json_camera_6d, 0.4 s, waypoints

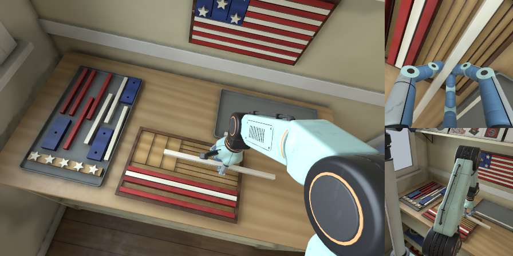R 99 122 776, -15 50 85, 18 -83 52, 13, tips 0 -18 147, 9 9 143, -8 9 143. Base. Camera 1647, 10 -46 -88
{"arm": {"position": [0.099, 0.122, 0.776], "rotation": [-0.971, -0.237, -0.034, 0.185, -0.833, 0.521], "gripper": 0.013, "thumb": [0.000, -0.018, 0.147], "index": [0.009, 0.009, 0.143], "middle": [-0.008, 0.009, 0.143]}, "base": [0.000, 0.000, 0.000]}

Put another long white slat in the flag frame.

{"arm": {"position": [0.032, 0.163, 0.748], "rotation": [-0.965, -0.259, -0.043, 0.196, -0.819, 0.540], "gripper": 0.000, "thumb": [0.000, -0.007, 0.142], "index": [0.007, 0.004, 0.141], "middle": [-0.005, 0.003, 0.141]}, "base": [0.000, 0.000, 0.000]}
